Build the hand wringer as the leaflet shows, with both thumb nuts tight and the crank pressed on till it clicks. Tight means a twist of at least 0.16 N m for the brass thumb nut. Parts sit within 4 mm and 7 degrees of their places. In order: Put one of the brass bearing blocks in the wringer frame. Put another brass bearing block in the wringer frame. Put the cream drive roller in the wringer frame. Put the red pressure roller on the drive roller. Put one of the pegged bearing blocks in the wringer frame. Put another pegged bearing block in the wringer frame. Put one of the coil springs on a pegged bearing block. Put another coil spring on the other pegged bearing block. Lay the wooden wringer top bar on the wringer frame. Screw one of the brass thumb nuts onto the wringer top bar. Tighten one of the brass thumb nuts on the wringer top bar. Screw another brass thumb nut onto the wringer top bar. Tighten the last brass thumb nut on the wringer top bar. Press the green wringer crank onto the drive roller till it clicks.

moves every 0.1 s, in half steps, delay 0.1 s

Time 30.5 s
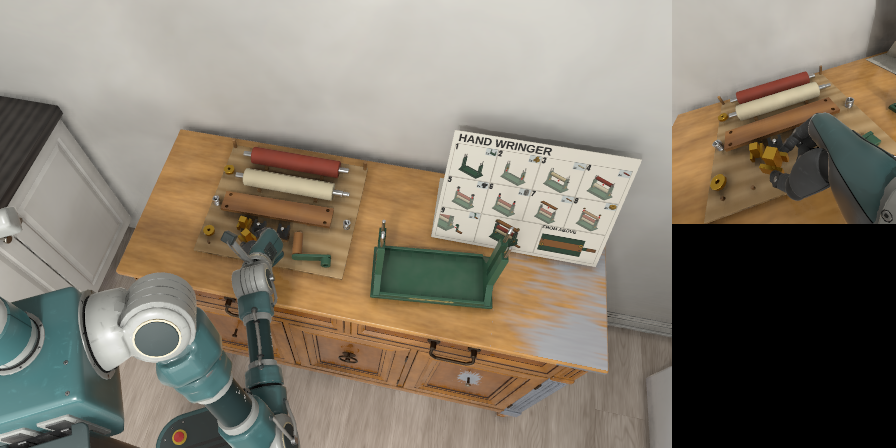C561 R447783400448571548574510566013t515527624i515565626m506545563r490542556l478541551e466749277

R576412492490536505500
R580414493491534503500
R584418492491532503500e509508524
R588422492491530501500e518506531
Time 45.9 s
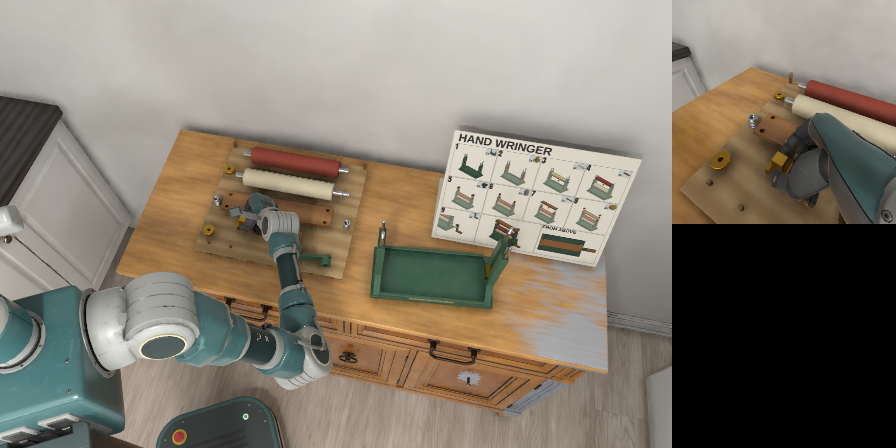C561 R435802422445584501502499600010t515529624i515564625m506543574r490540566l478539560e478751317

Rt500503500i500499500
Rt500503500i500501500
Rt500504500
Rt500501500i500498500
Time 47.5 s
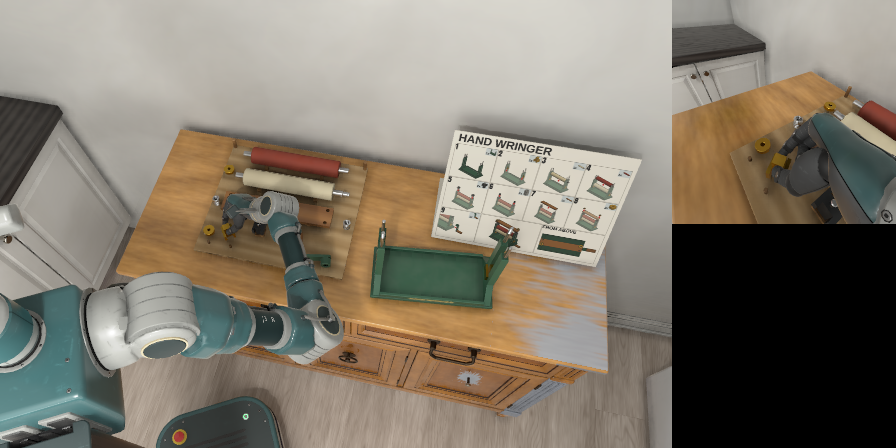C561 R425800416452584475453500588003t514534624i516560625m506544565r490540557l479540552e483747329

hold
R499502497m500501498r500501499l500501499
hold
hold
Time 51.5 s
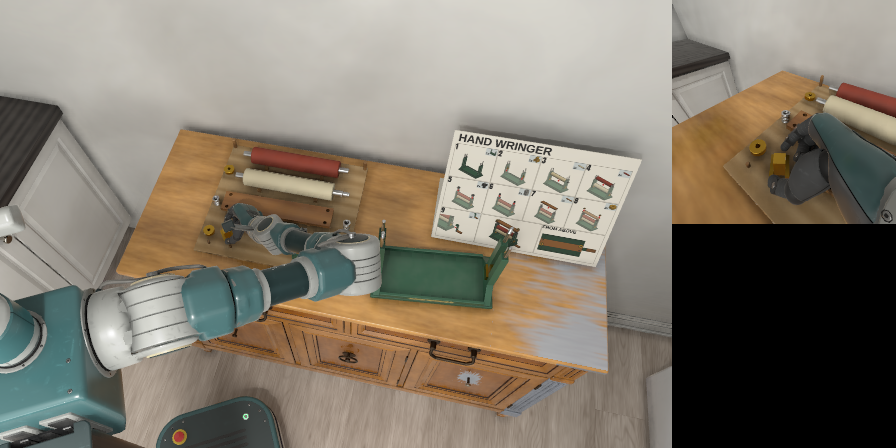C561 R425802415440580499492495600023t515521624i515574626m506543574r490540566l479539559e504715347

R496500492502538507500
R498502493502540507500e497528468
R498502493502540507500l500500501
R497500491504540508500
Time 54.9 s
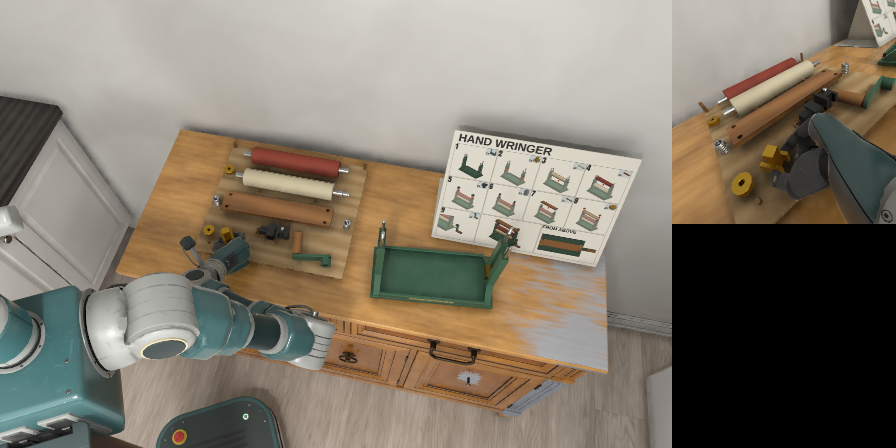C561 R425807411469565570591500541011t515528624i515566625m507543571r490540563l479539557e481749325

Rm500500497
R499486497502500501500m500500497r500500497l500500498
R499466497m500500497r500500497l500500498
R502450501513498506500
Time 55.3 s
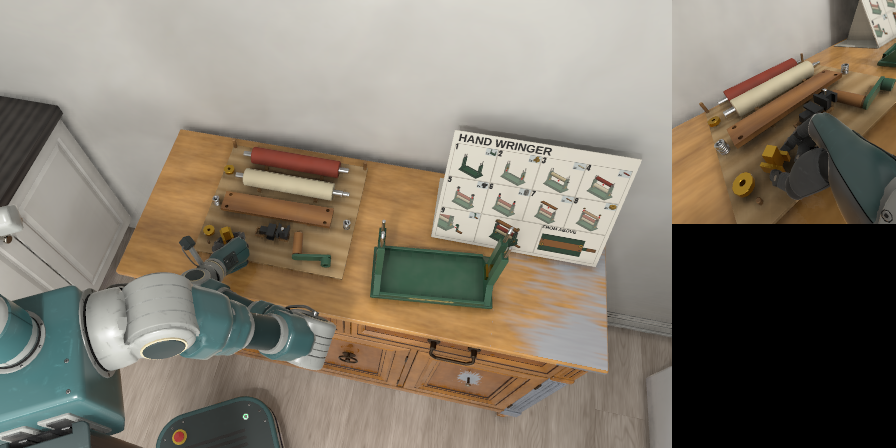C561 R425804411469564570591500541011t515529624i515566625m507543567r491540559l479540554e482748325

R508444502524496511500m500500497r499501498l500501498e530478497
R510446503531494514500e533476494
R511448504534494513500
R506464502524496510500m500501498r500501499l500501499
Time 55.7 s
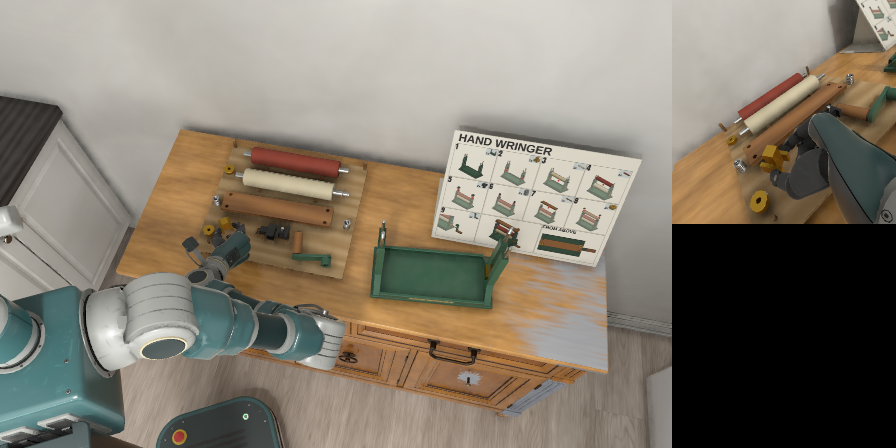C561 R426793413462548579590499544011t515529624i515566625m507543564r490541557l479541552e487744324

R503482499513498506500
R498494499
Rm500501500r500501499
hold
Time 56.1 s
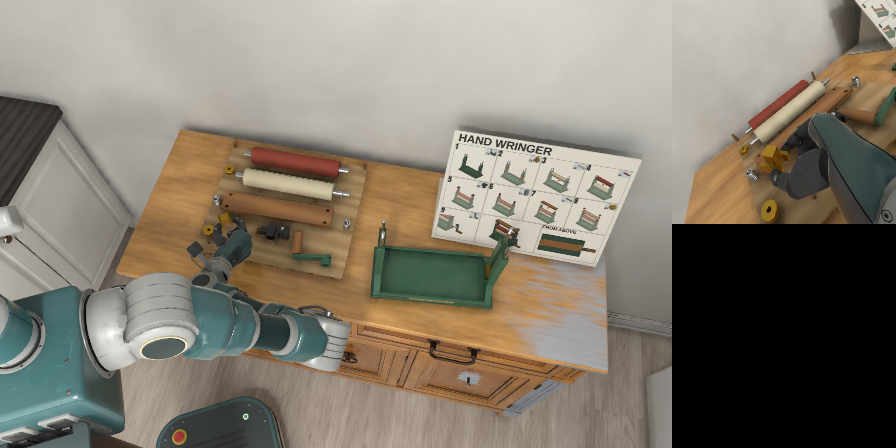C561 R427791413460542581590499544012t515529624i515566625m507545563r490542556l478542551e488744323

hold
R497490501502498501500
R495472509505496504500e506496495
R492448519512492508500e508496488
R490426524517488512500e512492481
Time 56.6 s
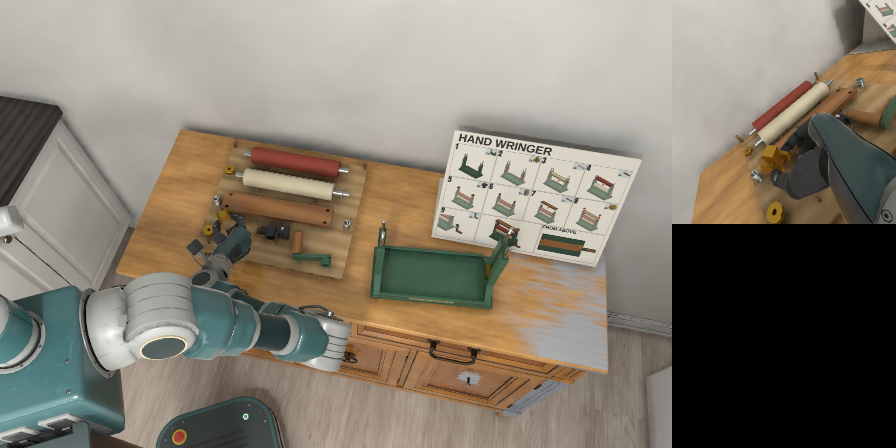C561 R426786415457538582588500547012t515529624i515566625m507545563r490542556l478542551e489743322

R490406526522482517500e520484477
R495392524525476522500e528478469
R497386516528470525500e531474461
R502388507527466527500e531474455
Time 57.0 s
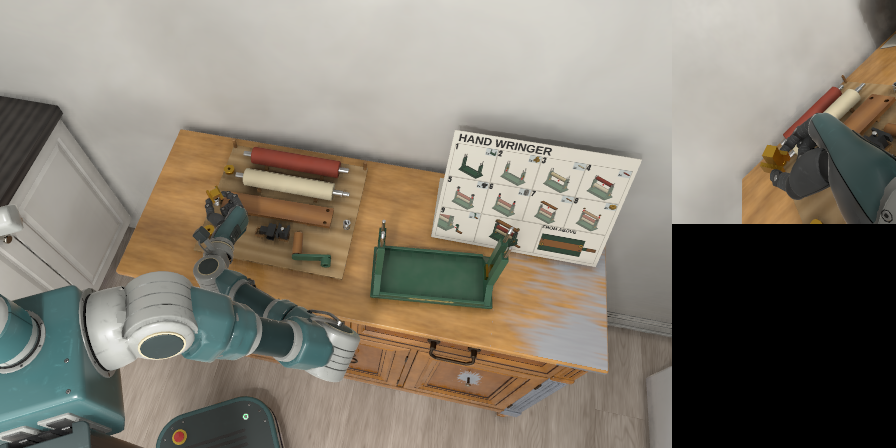C561 R424765420440518578580503560012t515529624i515566625m507545563r490542556l478542551e493740317

R503396497527464529500e522478448
R505410489523466528500e511486445
R507428485520470525500e499496448
R507450485514476521500e493502456
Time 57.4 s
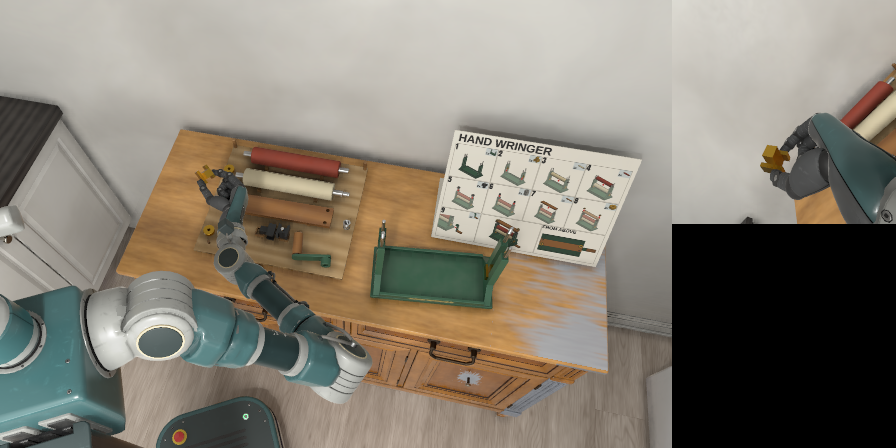C561 R425746419423494563563505578012t515529624i515566625m507545563r490542556l478542551e496737307

R505470489509484518500e492506470
R504478493507490513500e497502482
R504486495504492508500e500498492
R502488494503494505500e503494497
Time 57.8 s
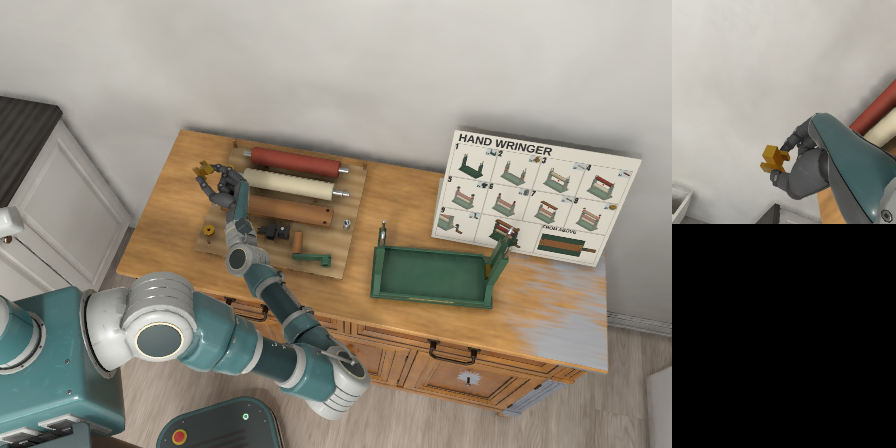C561 R426740417418483555555507583012t515529624i515566625m507545563r490542556l478542551e495737302

Re504494499
R497496497501498503500
hold
R498498499
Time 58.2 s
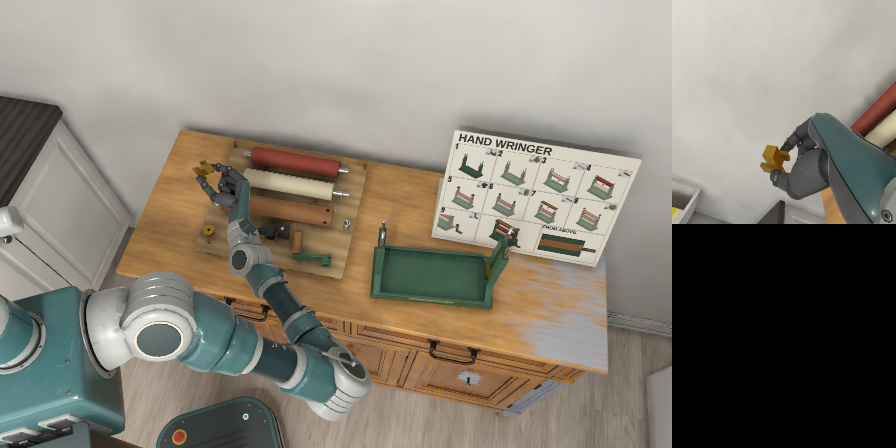C561 R426740416417481553553507585012t515529624i515566625m507545563r490542556l478542551e496737302

hold
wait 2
R497496497e497502495
R499494497499498497500e495504490
R501490496497496495500e493506483
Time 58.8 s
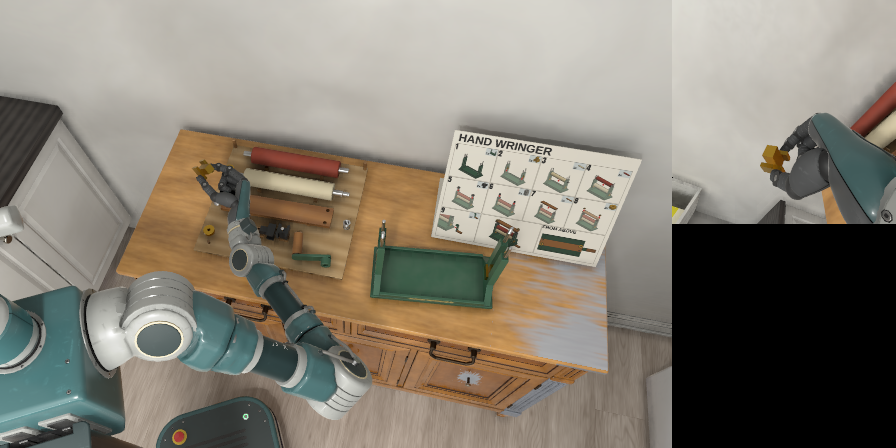C561 R426739416417481553553507585012t515529624i515566625m507545563r490542556l478542551e495737301

R504488495496494492500e488508477
R502486494496494492500e475516471
R502486494496494492500e460528467
R504488495496494492500e452534466
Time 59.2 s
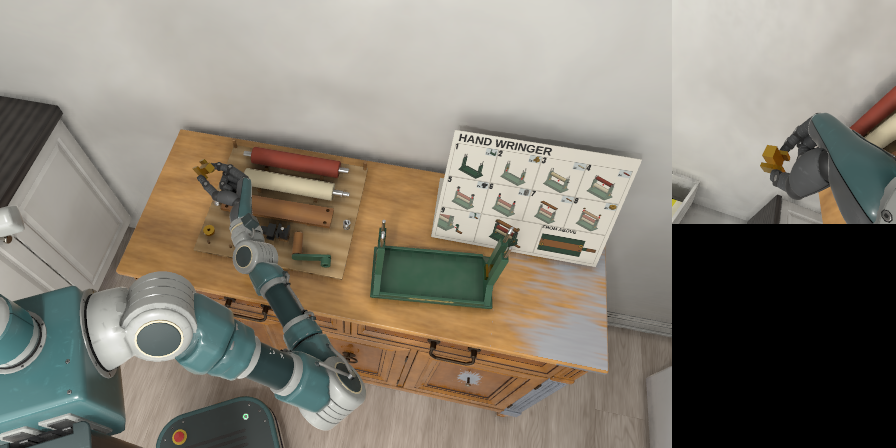C561 R427738415415487550550507586012t515529624i515566625m507545563r490542556l478542551e490741296

R511488493495494490500e466522475
R521488492493494483500e504492487
R541490490489494476500e550456494
R572498489483502466500e567434485
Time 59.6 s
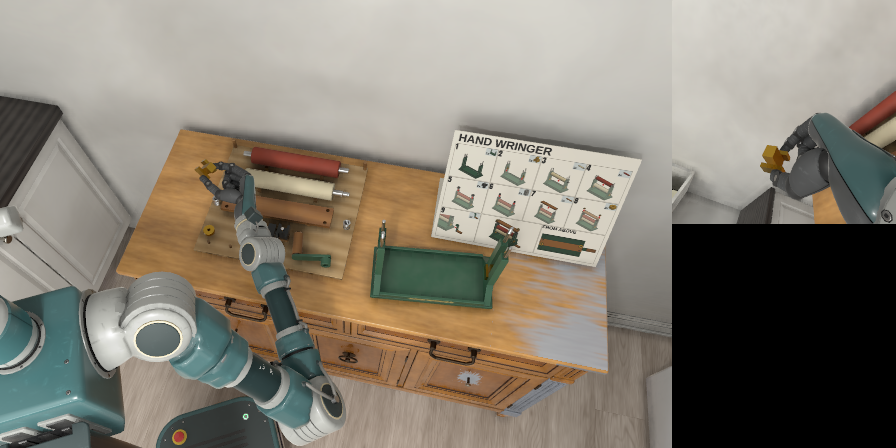C561 R431736414412497547546507588012t515529624i515566625m507545563r490542556l478542551e488741291

R609506486477516459500e549438465
R642510481475536459500e514458441
R663508473474552463500e485480433
R674498464474562469500e476488436
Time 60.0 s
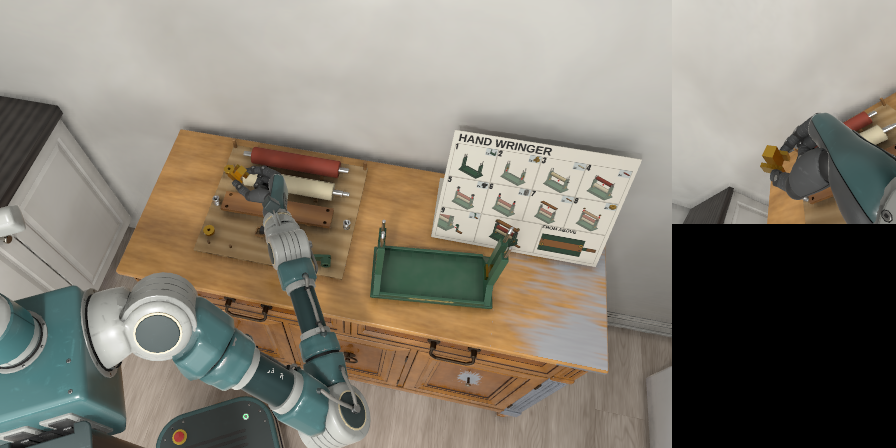C561 R455739411423527557561506579012t515529624i515566625m507545563r490542556l478542551e493732282

R675484456474566475500e480486448
R661474451476566482500e493480462
R637468450479560487500e503476476
R611466453482550490500e511474485
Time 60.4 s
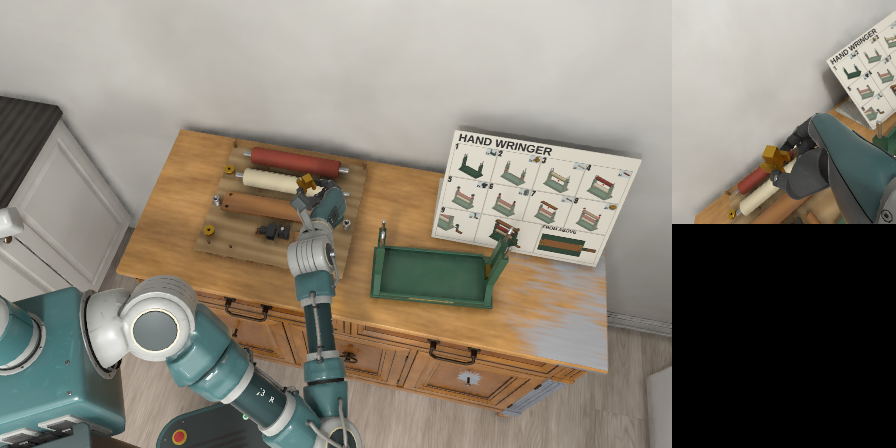C561 R490737403458549576589506545012t515529624i515566625m507545563r490542556l478542551e491728273

R584466459487540494500e516474490
R563472467490530497500e514478494
R541480475492522498500e511482497
R523488486494514498500e508490500
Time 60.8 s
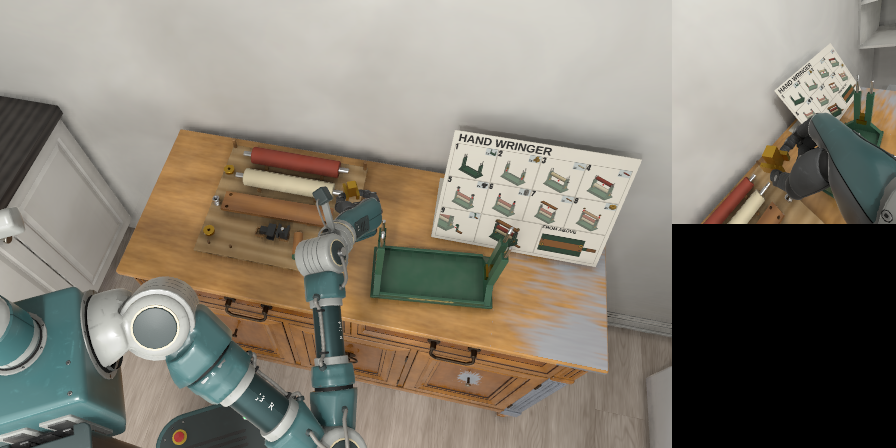C561 R508731395480557580598505520012t515529624i515566625m507545563r490542556l478542551e494723271

R506494494
hold
hold
R497500501
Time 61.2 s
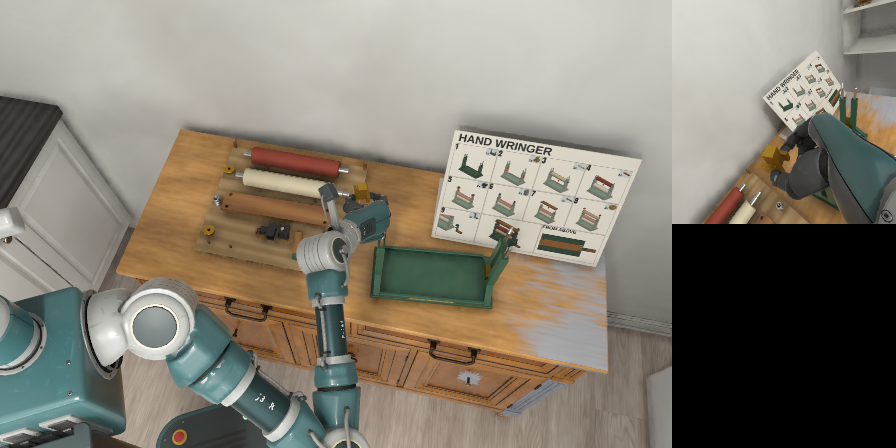C561 R510730394484559579599505516012t515529624i515566625m507545563r490542556l478542551e494723271

R497500501
R501504498500504500500
R511512491499512502500e477536507
R522522482499522502500e462552509
R534532473497528501500e461548505
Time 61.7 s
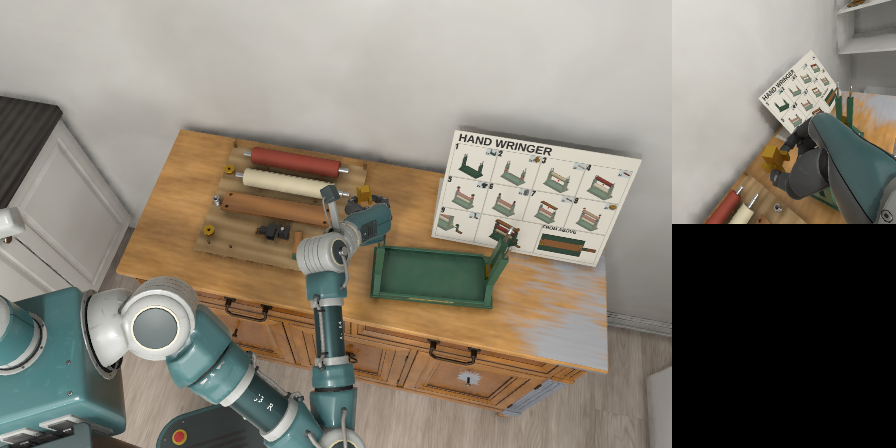C561 R513732392490559580599506508012t515529624i515566625m507545563r490542556l478542551e490729272

R537544468494528498500e463534497
R538560466494524494500e461528490
R527572473496518492500e458528487
R513582485e457528489
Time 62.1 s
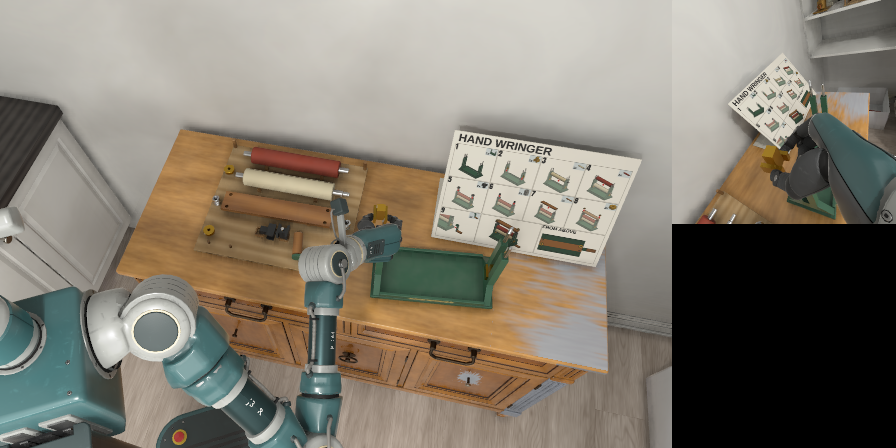C561 R521744386504562579600504492012t515529624i515566625m507545563r490542556l478542551e482735270

R501576496e464526495
R496564501e471520499
R496544499
R498522499
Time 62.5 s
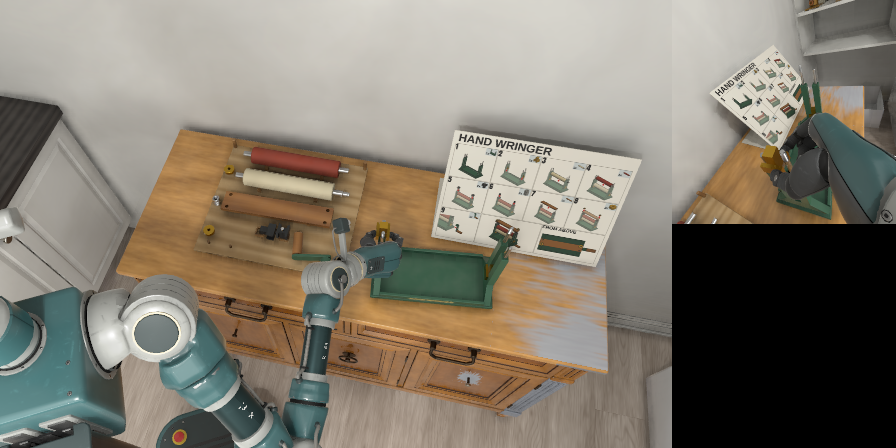C561 R521757385506562579600503490012t515529624i515566625m507545563r490542556l478542551e475739269

hold
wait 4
R496498501
R497498503
hold
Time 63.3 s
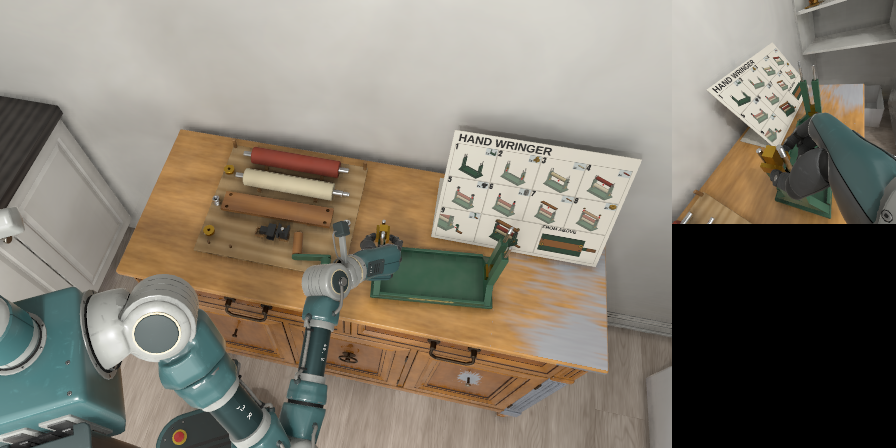C561 R521758385506562579600503491012t515529624i515566625m507545563r490542556l478542551e475740269

R497498501
hold
hold
R497500497t503530487i505472489r500501500
R497504497498502499500
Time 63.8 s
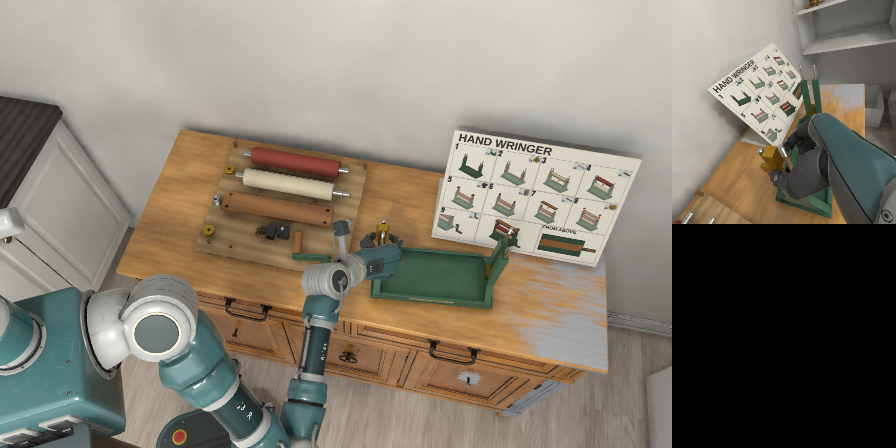C561 R521758385506562579600503490012t515529624i515566625m507545563r490542556l478542551e475740269

R497508497
R498510499
R498514499
R497518501
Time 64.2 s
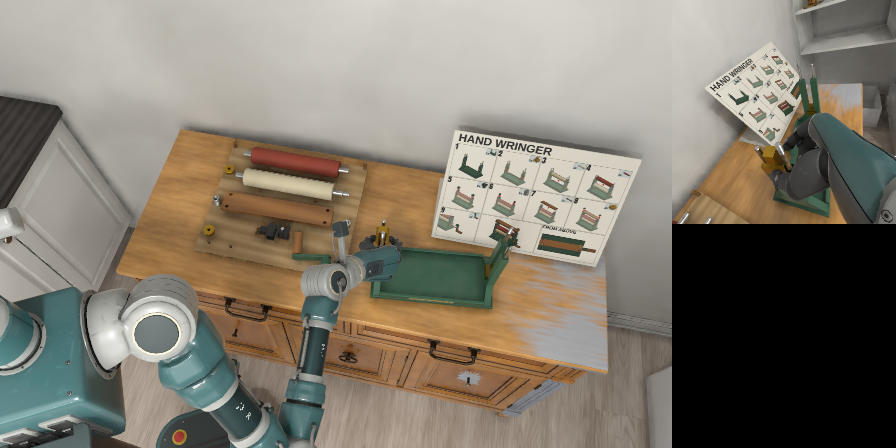C561 R521760385506562578599503490012t514529624i515567625m507545563r490543556l478542551e473741269

R496530501
R496544499e487510502
R496562499e480514504
R498576499e475518507
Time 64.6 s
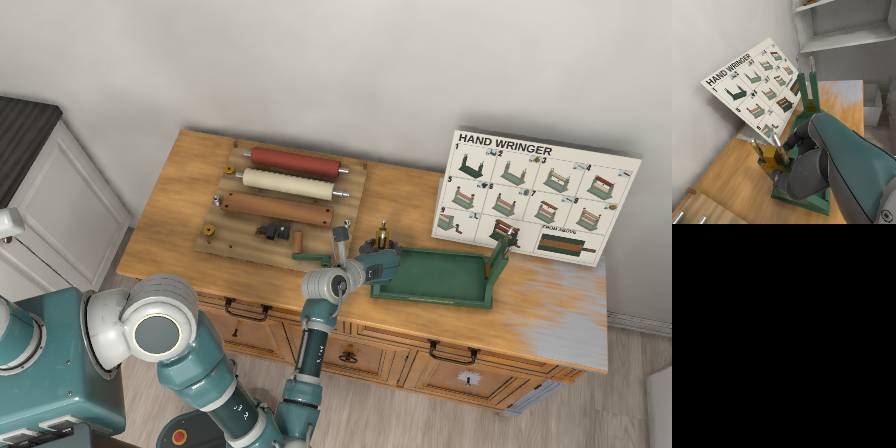C561 R521767385506562578599503490012t514529623i515567625m507545563r490543556l478542551e470743270

R498586499e485512508
R498584499e491510510
R496576499t505529489i505471489e486514512
R496564499e479520514
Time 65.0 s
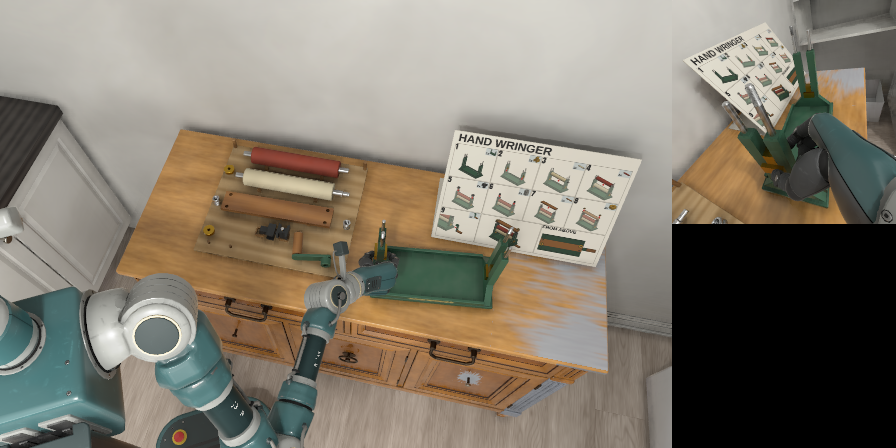C561 R521784385506562578599503490012t514529624i515567625m507545563r490543556l478542551e466746272

R496548499e481516513
R496536499e488512511
R496524499
R496516499
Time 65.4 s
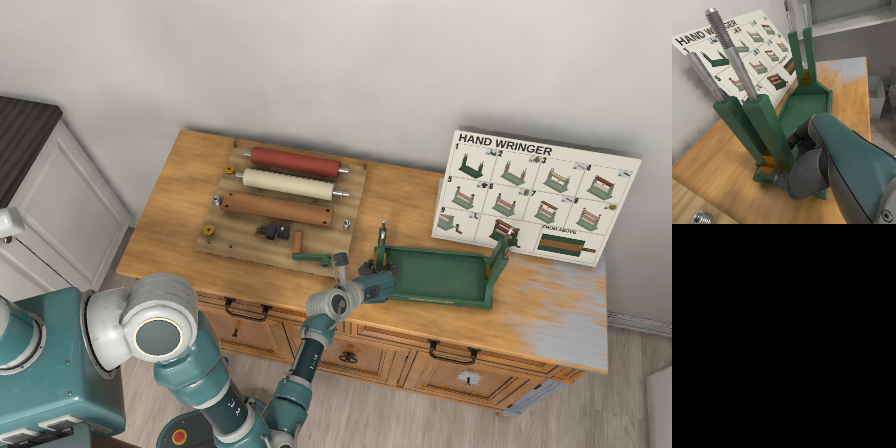C561 R521793385506562578599503490012t515529624i515567625m507545563r490543556l478542551e462749274

R497506501
R497502501
hold
hold
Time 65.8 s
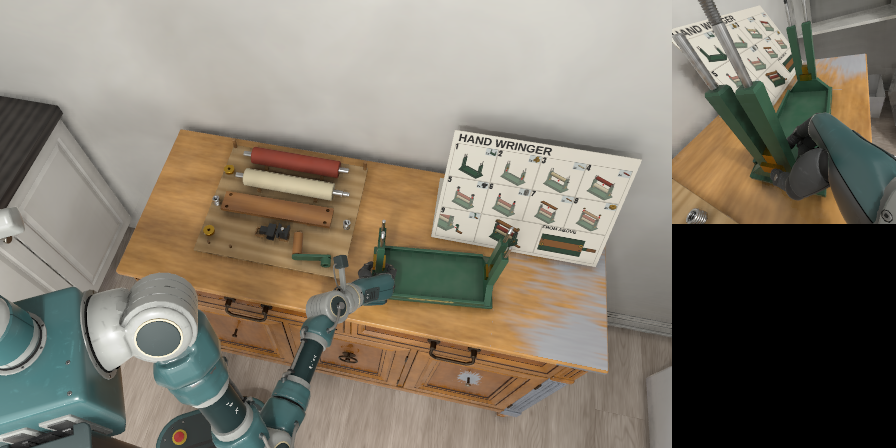C561 R521795385506562578599503490012t515530624i515567625m507545563r490543556l478542551e462750274

Rt502515496i503484496
Rt499500500i500499500
Rt500499500i500501500
Rt500499500i499501500
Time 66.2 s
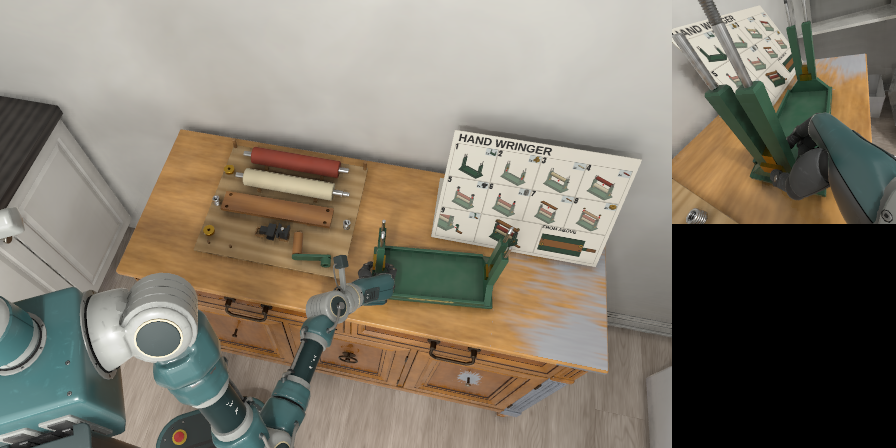C561 R521795385506562578599503490015t514528624i515569626m507545563r490543556l478542551e462750274

Rt501499500i500501500
R498500499t501498500i500502500
Rt500493500i500506500m500499504r500498503l500498502
Rm500499506r500497504l501498503
Ri500502500m500500506r500498507l501498506
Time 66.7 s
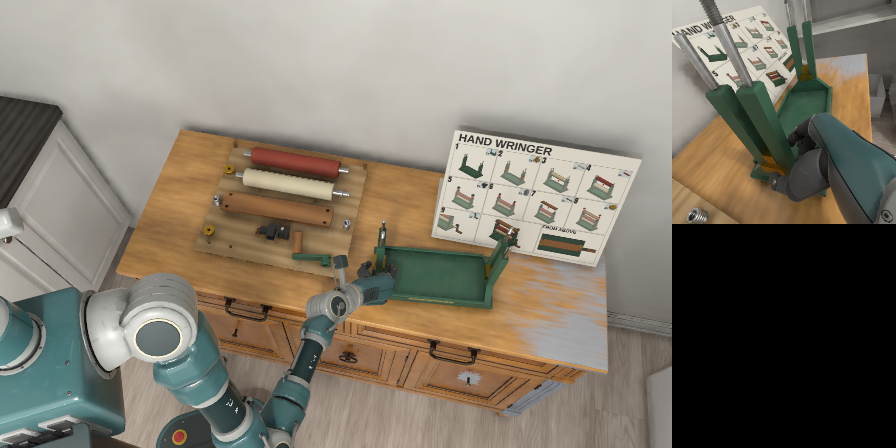C561 R520795385506562578599503490023t515522624i515575626m507544566r490541559l478540553e462749274

Ri500498500m499500506
R497492489i500498500m499499505r500500504
R495480469m500499504l500500502
R493470450m500500502r500500502l500500502
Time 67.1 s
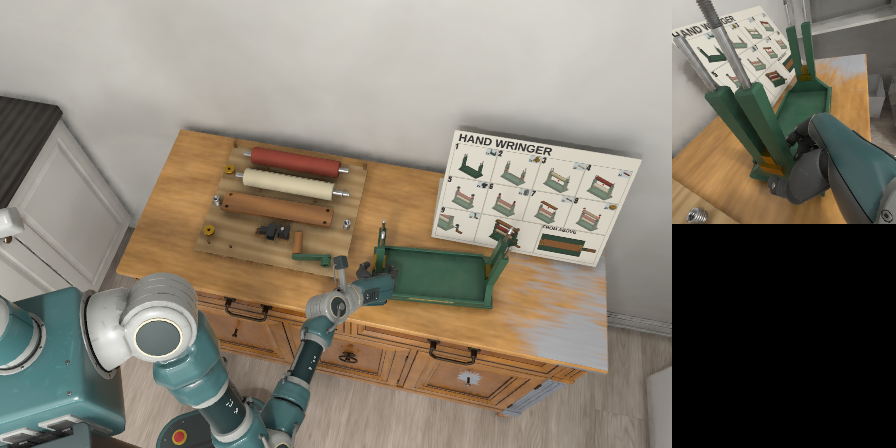C561 R520793383506562578599503490023t514520624i515574626m506543573r490540564l479539558e462748272

R492464439
R493470450m500500501e498466451
R496482474e504478474
hold
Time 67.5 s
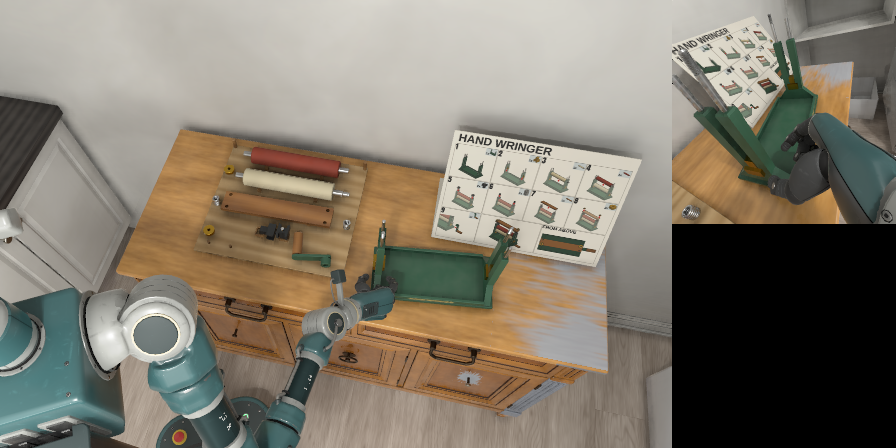C561 R519788373506562578599503490023t514520624i515574626m506543574r490540566l479539559e461742262

hold
hold
hold
Ri500501500m500500501
Rt500492501i501509501m499501511r500500503l500499501
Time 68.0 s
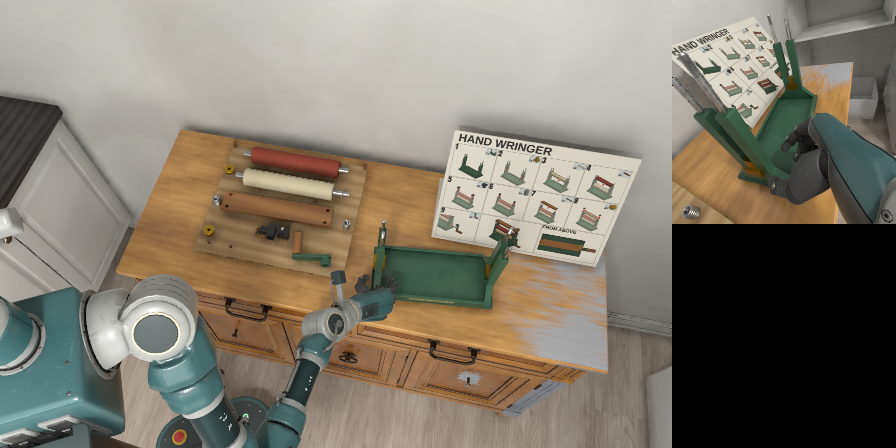C561 R519788373506562578599503490023t514520624i515574626m506543574r490540566l479539559e461742262

Rt500481502i500521501m498510532r499501525l501498514
Rt501474500i503523500m498538546r496527551l499510538
Rt501476498i504518498m498559537r497555550l493542546
Ri505512497m500551517r498558528l492562528
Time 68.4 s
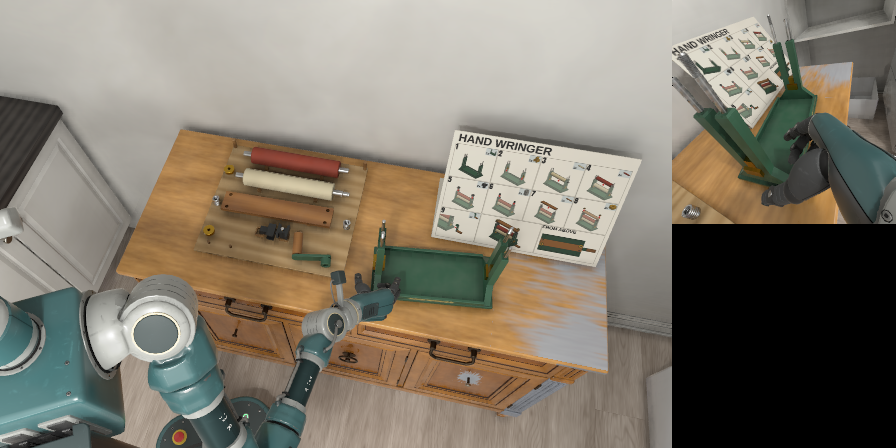C561 R519788373506562578599503490079t515495625i518599626m504578623r487565617l477550600e461742262

Rm500527502r501540505l495550505
Rm500509499r501518498l499526493
Rr500508498l500510495
R496500501t500506501i501500500m500499500r500500499l500501500
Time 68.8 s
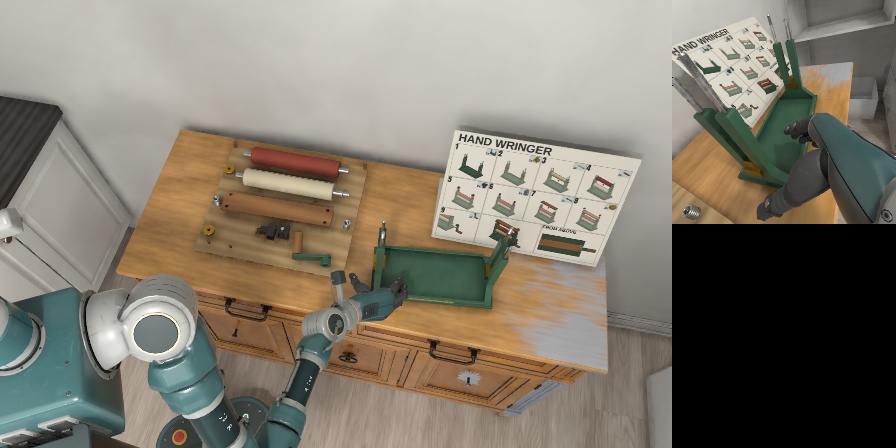C561 R519788373506562578599503490096t515488623i521603625m504606625r488605622l472602603e461742262

R476494495497494497500t500512501i500494500m500492500r500493500l500494503
R452488487492486493500t500516501i500490500m500488500r500488500
R424482487487480488500t499513500i500490499m500488500r500488500l501494503e490474465
R406482494483474486500t499512500i500490500m500488500r500488500l501493503
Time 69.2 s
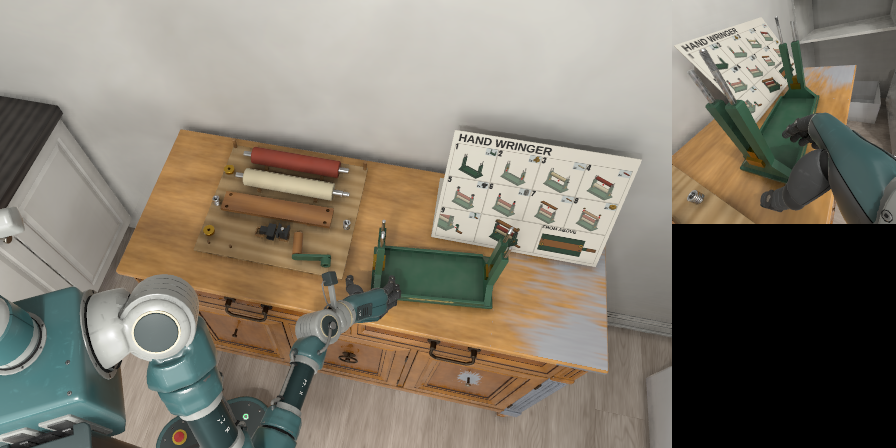C561 R511786371503566575600498497074t515504624i521592625m504594625r488594621l472596606e459739258

R398484511480472483500t500507500i500489500m500488500r500488500l500489503
R400486526480470483500t500505500i500495500m500495500r500495500l500490502
R407488543480470483500i500496500m500495500r500495500l500496500e531504516
R414488555479470485500t500506500m500499500l500499500e570500536
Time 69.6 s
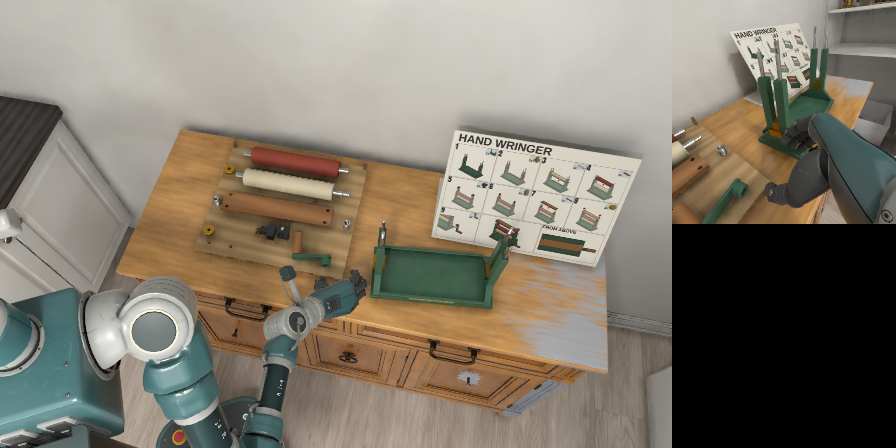C561 R492783375497575566598488518057t515512624i521584625m504584625r488584622l472584609e459738257

R425492567479470485500t500499500i500499500r500499500e587508558
R433494574480470483500t500504500i500497500m500498500r500499500l500499500e566524573
R440496578480470483500t500498500i500499500e549534584
R446494582480472483500e550530595
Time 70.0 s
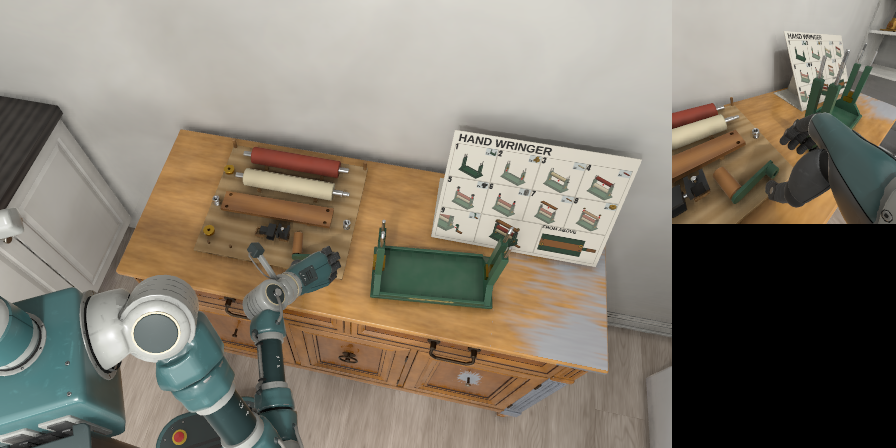C561 R478782388494584554590481539052t515514624i521581626m504582625r488582622l472584609e472742270

R453496584480472483500e556522605
R458498588479470485500e554516611
R465500587481468486500e549510613
R469500587482470484500e543502612
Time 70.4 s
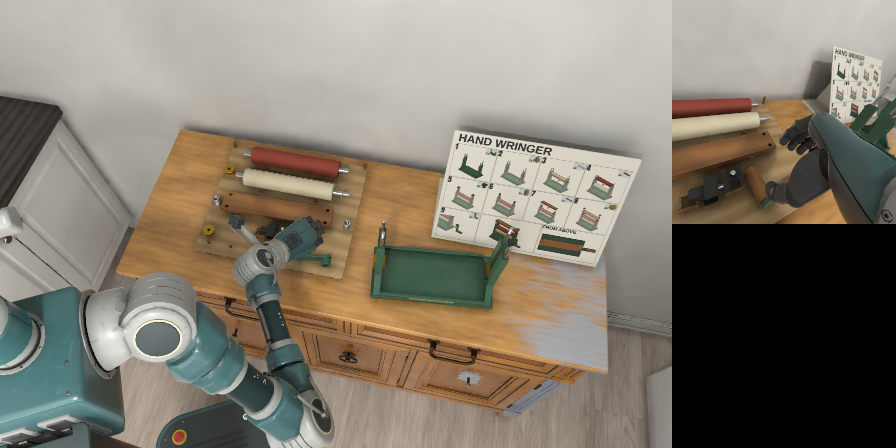C561 R470782405494591540578479559054t515512624i521581626m504581625r488582622l472584609e482746292

R472500585484470485500e537496610
R473498586484468485500e532488608
R475500587484468485500e526484604
R480502586486468485500
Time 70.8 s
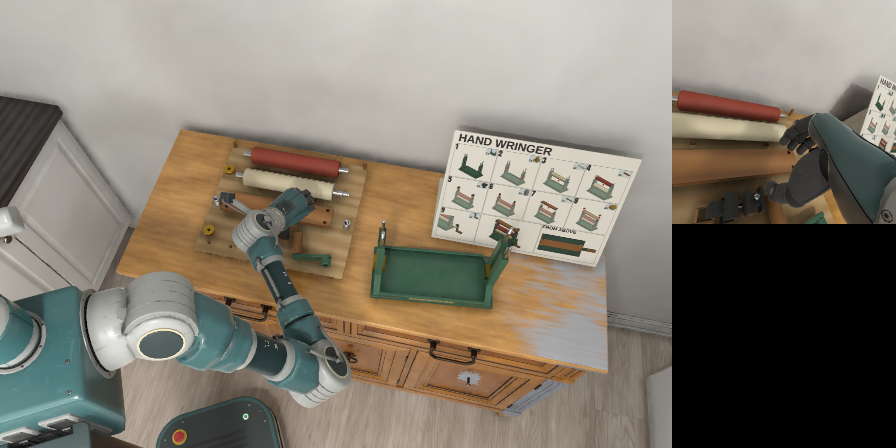C561 R465783423498596529561478577054t515512624i521581626m504581625r488582622l472584609e488745314

R482504585488466486500
R485506583489464488500
R487510582489464488500
R488514578491466489500
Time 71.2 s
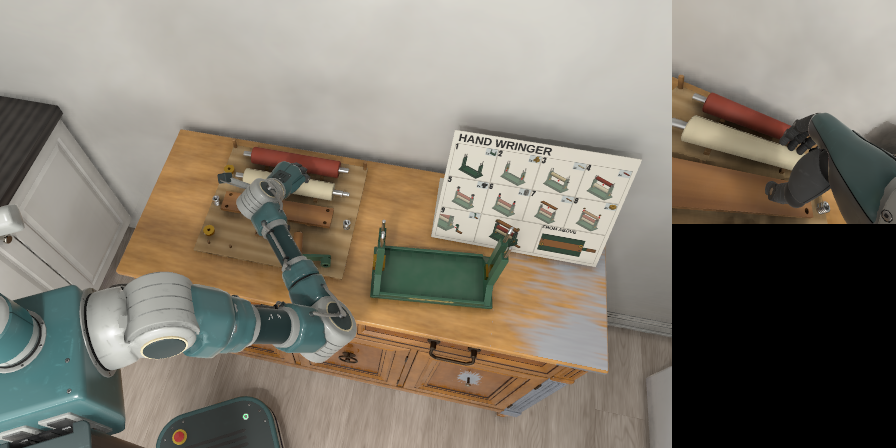C561 R462784440501598520539481590054t515512624i521581626m504581625r488582622l472584609e490741332

R493522565495470490500
R496528547498476493500
R497524522499484496500
R496510505
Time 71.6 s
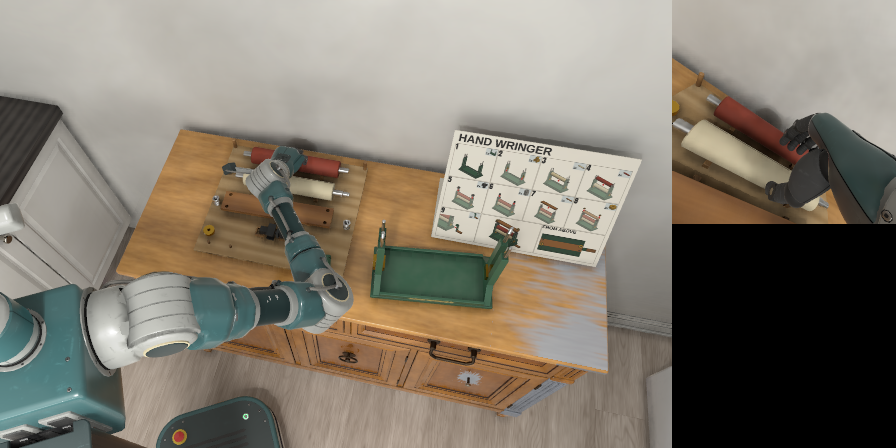C561 R462789450504598517522483596054t515512624i521581626m504581625r488582622l472584609e488738341

R497502497502498501500
hold
hold
R497516501
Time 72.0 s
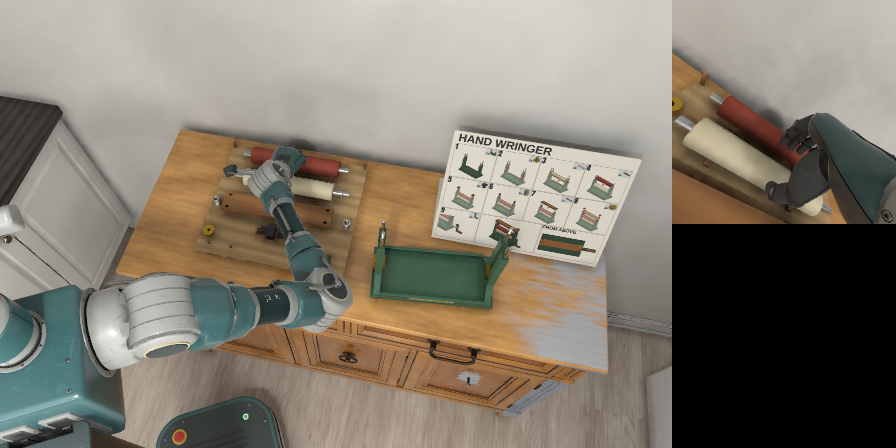C561 R462790450504598518521482596054t515512624i521581626m504581625r488582622l472584609e488738341

R499534502499500502500
R499550504
R501552504
R499548504e483512507
